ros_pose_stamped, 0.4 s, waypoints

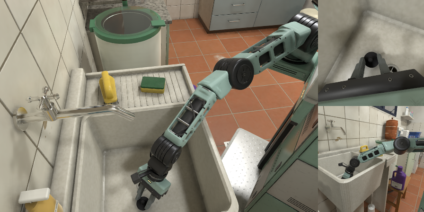R 418 668 26, 5 52 -85, 99 -11 0, 35. Camera 213 849 810, 40 -54 -74, -81 -59 -1
pose: {position: {x: 0.4184, y: 0.6678, z: 0.0259}, orientation: {x: -0.716, y: -0.643, z: -0.202, w: 0.183}}
gripper: {position: 0.0353}

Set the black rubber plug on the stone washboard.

pose: {position: {x: 0.4187, y: 0.6678, z: 0.0256}, orientation: {x: -0.716, y: -0.643, z: -0.203, w: 0.183}}
gripper: {position: 0.0293}
